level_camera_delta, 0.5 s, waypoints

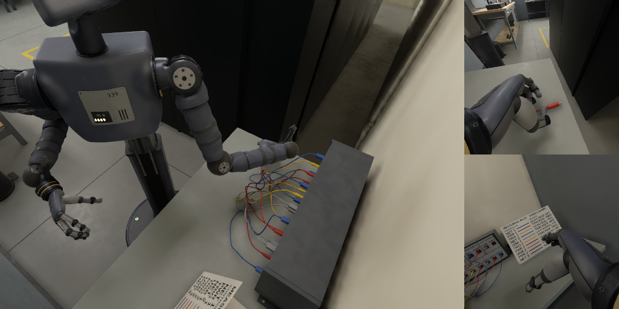R -412 737 353, 89 46 -2, 7 -20 -98, 96, tips 15 -12 123, 21 106 124, 4 106 125, -13 107 122, -28 104 102. L 210 947 822, 20 86 46, 91 0 -41, 11, tips 18 -28 106, 17 -65 108, 6 -43 74, -10 -40 66, -21 -39 59. Base. Camera 979, 2 77 64, 100 -3 0

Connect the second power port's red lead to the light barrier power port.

R501500501t500500500i500500500m500500500r500500500l500500500 L511534519499500500501t500500500i500500500m500500500r500500500l500500500 B500500500
